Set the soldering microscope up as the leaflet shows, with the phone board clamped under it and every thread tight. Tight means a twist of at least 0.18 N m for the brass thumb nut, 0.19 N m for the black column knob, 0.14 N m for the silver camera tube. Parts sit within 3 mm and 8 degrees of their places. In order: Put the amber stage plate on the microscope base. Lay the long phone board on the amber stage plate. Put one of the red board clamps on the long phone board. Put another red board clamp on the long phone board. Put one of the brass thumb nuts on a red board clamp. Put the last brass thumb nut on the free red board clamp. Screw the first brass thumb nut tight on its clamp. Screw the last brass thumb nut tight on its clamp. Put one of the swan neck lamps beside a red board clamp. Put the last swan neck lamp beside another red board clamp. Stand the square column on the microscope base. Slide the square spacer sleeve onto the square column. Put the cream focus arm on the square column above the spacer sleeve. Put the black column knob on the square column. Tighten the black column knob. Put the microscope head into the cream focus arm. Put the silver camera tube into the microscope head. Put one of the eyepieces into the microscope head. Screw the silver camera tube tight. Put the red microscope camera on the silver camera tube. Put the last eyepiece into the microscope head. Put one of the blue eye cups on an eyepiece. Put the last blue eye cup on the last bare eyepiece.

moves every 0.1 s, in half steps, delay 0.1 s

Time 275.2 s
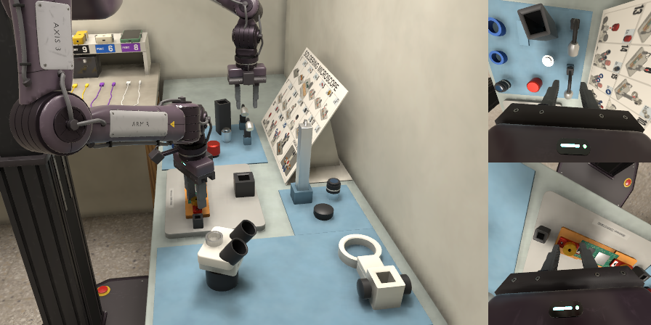C530 R473658470501600500440501580037e429572399 L504636567500600500599500514040e443537597

R499500498500500500493
hold
hold
R499500498500500500504
hold
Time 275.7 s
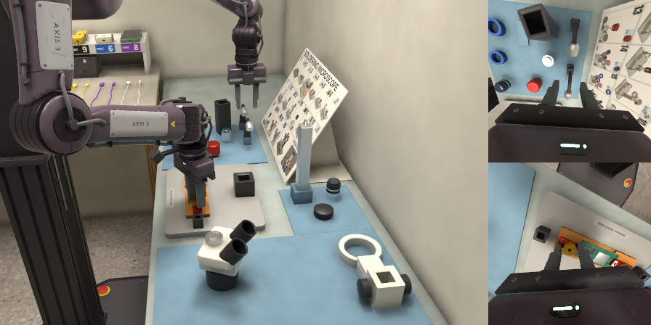C530 R473658470501600500440501580028e429573399 L504636567500600500599500514040e443537597

R499498498500500500493
hold
hold
R499500498500500500504
